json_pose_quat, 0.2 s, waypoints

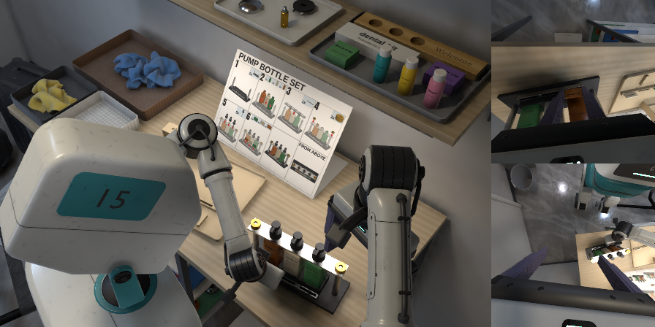R 396 -194 469, 0 0 -100, 0 100 0, 128. L 419 98 51, 42 30 -86, -44 89 10, 43. Base. Camera 16 -464 1226, 35 57 -74, 84 -54 -1
{"right": {"position": [0.396, -0.194, 0.469], "rotation": [0.000, -0.001, -1.000, 0.000], "gripper": 0.128}, "left": {"position": [0.419, 0.098, 0.051], "rotation": [0.244, -0.204, 0.942, 0.105], "gripper": 0.043}, "base": [0.000, 0.000, 0.000]}

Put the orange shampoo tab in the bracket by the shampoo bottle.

{"right": {"position": [0.395, -0.195, 0.470]}, "left": {"position": [0.415, 0.096, 0.049], "rotation": [0.212, -0.205, 0.952, 0.076], "gripper": 0.034}, "base": [-0.001, 0.000, 0.000]}
